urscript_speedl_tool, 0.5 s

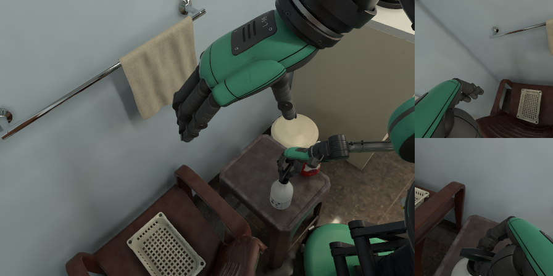R 171 903 463, -28 92 -28, -68 2 74, 7, tips 14 34 123, 23 55 125, 8 56 126, -10 40 60, -21 40 55. L 8 256 215, 0 100 0, 100 0 -4, 96, tips 15 12 123, 21 -106 124, 4 -106 125, -13 -107 122, -28 -104 102. Camera 1611, -10 81 58, 99 12 0

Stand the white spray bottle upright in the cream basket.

speedl(in_tool([0.009, 0.016, -0.022, 0.00, 0.00, 0.00]), a=5) # right
rq_move(255) # right
set_thumb([0.005, 0.011, -0.008]) # right
set_index([-0.001, -0.002, -0.001]) # right
set_middle([-0.001, -0.007, -0.005]) # right
set_ring([0.000, 0.002, -0.003]) # right
set_little([-0.002, 0.001, -0.006]) # right
speedl(in_tool([0.000, 0.000, 0.000, 0.00, 0.00, 0.00]), a=5) # left
rq_move(0) # left
set_thumb([0.000, 0.000, 0.000]) # left
set_index([0.000, 0.000, 0.000]) # left
set_middle([0.000, 0.000, 0.000]) # left
set_ring([0.000, 0.000, 0.000]) # left
set_little([0.000, 0.000, 0.000]) # left
